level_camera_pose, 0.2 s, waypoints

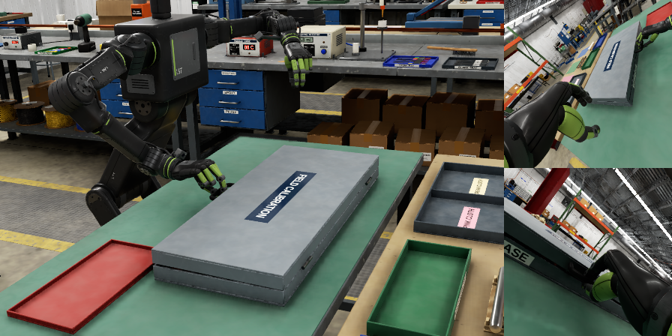R -110 622 1540, 62 72 -31, 65 -69 -32, 0, tips 13 39 123, 20 51 125, 6 50 124, -10 43 56, -22 42 51. L 123 435 1992, 6 97 -25, -23 26 94, 50, tips 15 -15 124, 24 -79 125, 6 -80 125, -10 -41 66, -21 -39 59. Base. Camera 679, -2 34 94, 100 5 0
R473656635562572469565431468000t500500500i500500500m500500500r500500500l500500500 L531609748506597475477526594050t500500500i500500500m500500500r500500500l500500500 B500500500

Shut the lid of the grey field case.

R471656635561573470566432468000t504515494i500487494m500498498 Ll500500499
